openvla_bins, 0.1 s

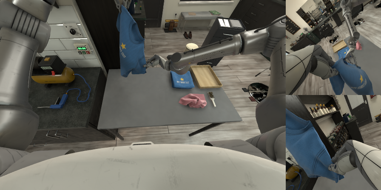R 15 -205 646, -91 26 32, -5 -84 54, 0, tips 17 42 135, 20 57 136, 7 54 136, -11 52 132. L -94 -394 440, 0 54 84, -99 13 -8, 0, tips 17 -44 135, 24 -56 136, 8 -55 136, -11 -52 132. Base. Camera 679, 0 -54 -84

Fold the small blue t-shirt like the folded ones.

131 126 126 129 131 126 0 128 128 128 128 128 128 128 128 128 128 128 128 127 128 128 128 125 123 0 128 128 128 128 128 128 128 128 128 128 128 128 128 128 128
